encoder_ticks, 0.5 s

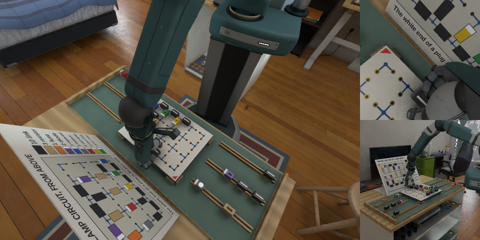R joints 10 61 81 38 1, 583 -80 61, -59 12 -80, 78 -15 -60, 21, tips 15 37 125, 23 72 99, 5 74 104. Torso joints 716. Base. Camera 785 68 599, -53 -20 -83, -43 90 5
2167,2739,2971,2484,2055,21,15,37,125,23,72,99,5,74,104,716,0,0,2048

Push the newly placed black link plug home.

2167,2725,2977,2493,2055,22,15,36,125,23,72,99,5,75,104,716,0,0,2048
